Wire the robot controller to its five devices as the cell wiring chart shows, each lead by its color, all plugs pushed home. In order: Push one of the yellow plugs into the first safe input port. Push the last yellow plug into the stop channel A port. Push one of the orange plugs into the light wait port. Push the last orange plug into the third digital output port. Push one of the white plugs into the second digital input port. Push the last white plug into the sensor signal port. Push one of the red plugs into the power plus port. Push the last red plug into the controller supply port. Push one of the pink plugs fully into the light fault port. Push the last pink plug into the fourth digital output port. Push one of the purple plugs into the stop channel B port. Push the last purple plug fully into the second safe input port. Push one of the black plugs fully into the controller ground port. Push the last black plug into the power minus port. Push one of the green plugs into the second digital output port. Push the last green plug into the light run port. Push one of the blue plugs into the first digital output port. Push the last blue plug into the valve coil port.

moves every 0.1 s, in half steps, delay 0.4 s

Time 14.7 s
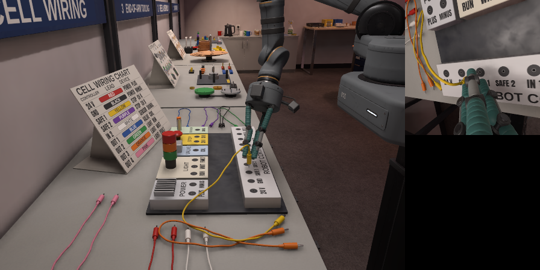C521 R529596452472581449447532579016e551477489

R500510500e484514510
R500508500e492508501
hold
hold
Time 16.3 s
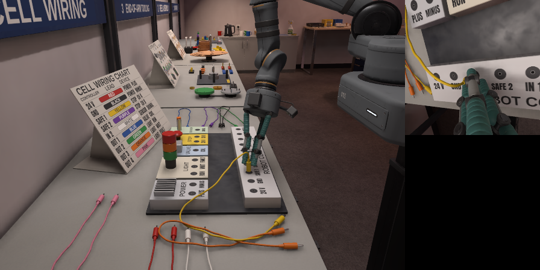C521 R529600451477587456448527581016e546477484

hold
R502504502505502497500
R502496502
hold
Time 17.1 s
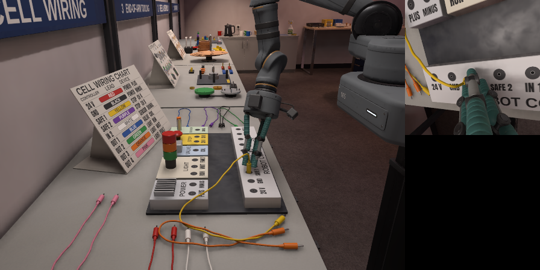C521 R529602451477588457449526582016e545478483

hold
hold
hold
hold
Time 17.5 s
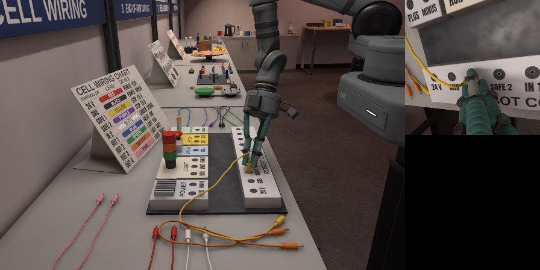C521 R529602451478588458449526582016e545478483

hold
R501494504
R505482509
R506466513500502502500
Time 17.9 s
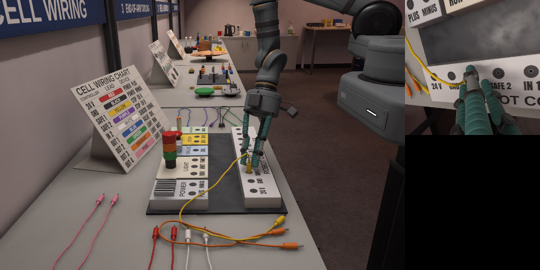C521 R530601452478588458449526582028e545477483

R510454516501502504500
R508438513509500509500
R501422506516496513500e568420454
R490422496522490514500e571422435
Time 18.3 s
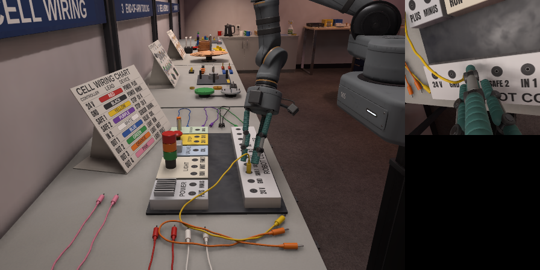C521 R530598453477588458449526582028e547475484

R478434486524484514500e560436431
R457448475527484510500
R435460461529488507500
R428472446530494503500
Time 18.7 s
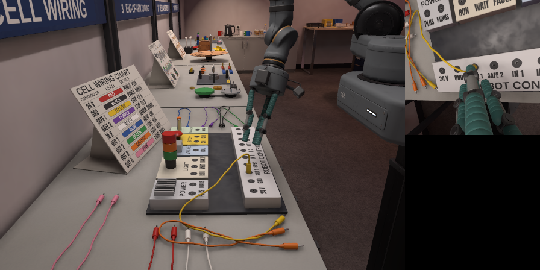C521 R531583456471589465446515583028e558461480

R435482437527502496500
R450488431524508492500
R463494429522514489500
R480496424522516489500
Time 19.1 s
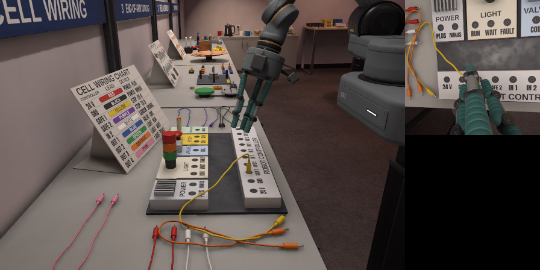C521 R520572449467593482438493578028e566449463

R499496421522516487500
R515496419521518483500
R528500417519520481500
R539506421520518477500
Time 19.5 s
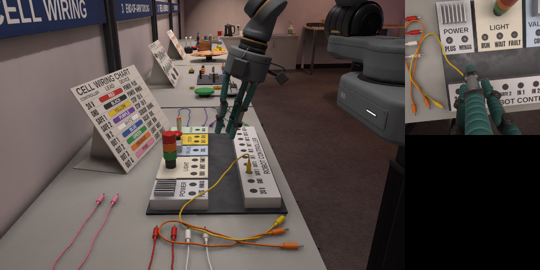C521 R511570433473596501443483580028e558447446

R545514432518516475500
R548526443518514475500
R544538454519514473500
R538550464519512473500
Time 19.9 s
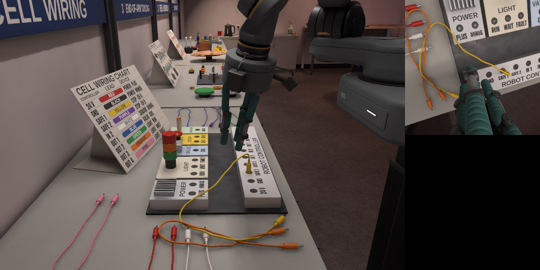C521 R515570415488597519452478585028e549448426

R531560469519510473500
R525570474520510475500
R518580477518510475500
R511580482516508476500
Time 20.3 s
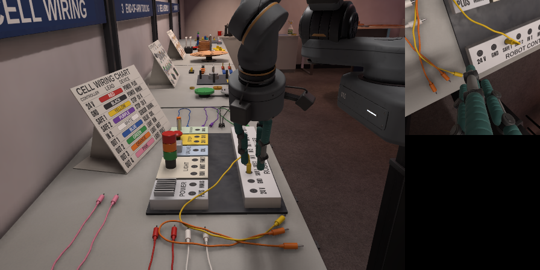C521 R525576403511594534456474586028e539456405

R506574487513506482500
R506560491508504489500
R505540495503502494500
R502522498500500498500
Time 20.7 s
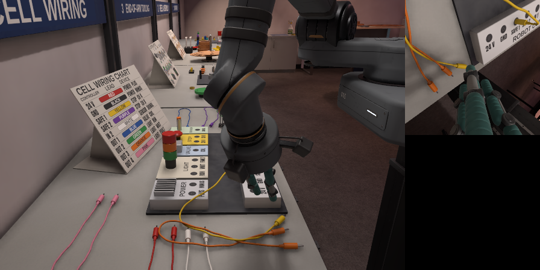C521 R531592397532583546457469585028e525475385

hold
hold
hold
hold
